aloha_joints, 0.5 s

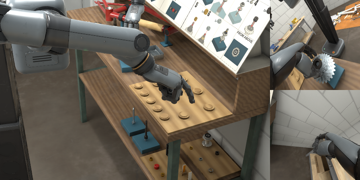R joints 64 147 -75 140 -96 36 -135, 378 -388 363, 9 -3 -100, 94 -34 9, 0, tips 35 77 95, 30 110 121, 6 40 65, -13 38 60. L joints 49 82 -81 67 -46 84 43, 446 427 166, 0 0 -100, 47 88 0, 56, tips 17 -10 124, 27 -83 125, 6 -83 125, -13 -40 66. Torso joints 793. Base. Camera 53 -1368 1094, 19 81 -56, 97 -22 0
[0.850, 1.438, -1.408, 1.172, -0.800, 1.459, 0.753, 0.58, 0.017, -0.010, 0.124, 0.027, -0.083, 0.125, 0.006, -0.083, 0.125, -0.013, -0.040, 0.066, 1.120, 2.564, -1.305, 2.450, -1.673, 0.634, -2.348, 0.00, 0.035, 0.077, 0.095, 0.030, 0.110, 0.121, 0.006, 0.040, 0.065, -0.013, 0.038, 0.060, 0.793, 0.000, 0.000, 0.000]

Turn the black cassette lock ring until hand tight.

[0.672, 1.657, -1.390, 1.457, -0.468, 0.946, 1.173, 0.59, 0.017, -0.010, 0.124, 0.027, -0.083, 0.125, 0.006, -0.083, 0.125, -0.013, -0.040, 0.066, 1.114, 2.556, -1.310, 2.451, -1.692, 0.628, -2.331, 0.00, 0.035, 0.077, 0.094, 0.029, 0.110, 0.120, 0.006, 0.040, 0.065, -0.013, 0.038, 0.060, 0.797, 0.000, 0.000, 0.000]
